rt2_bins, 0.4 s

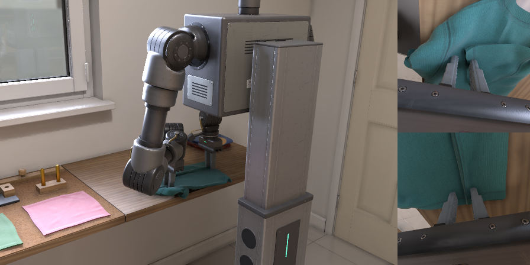R 379 -151 23, -5 0 -100, 100 -7 -5, 25. L 327 94 23, 11 0 -99, 99 3 11, 22. Base. Camera -886 908 697, 75 -59 -31, -61 -79 3

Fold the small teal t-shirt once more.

0 119 129 128 128 128 128 196 120 128 127 128 128 128 212 128 128 128
